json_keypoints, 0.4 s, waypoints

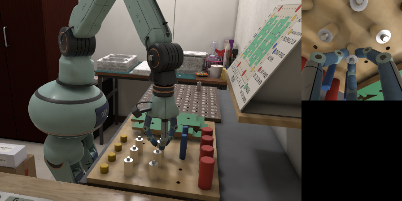R 406 -347 939, 0 0 -100, -31 95 0, 15, tips 0 -15 145, 14 8 145, -13 8 145. Base. Camera 500 -1054 1311, -17 93 -32, 98 19 3
{"arm": {"points": [405.2, -347.1, 1059.2, 411.1, -363.7, 939.2, 400.2, -330.5, 939.1], "thumb": [0.0, -15.3, 145.1], "index": [13.5, 7.8, 145.4], "middle": [-13.4, 7.8, 145.3]}, "base": [0.0, 0.0, 0.000]}

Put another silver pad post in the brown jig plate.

{"arm": {"points": [405.3, -345.7, 1071.3, 412.2, -365.3, 951.4, 399.3, -326.1, 951.3], "thumb": [0.0, 11.7, 127.5], "index": [-19.3, -10.4, 118.6], "middle": [19.5, -11.3, 118.3]}}
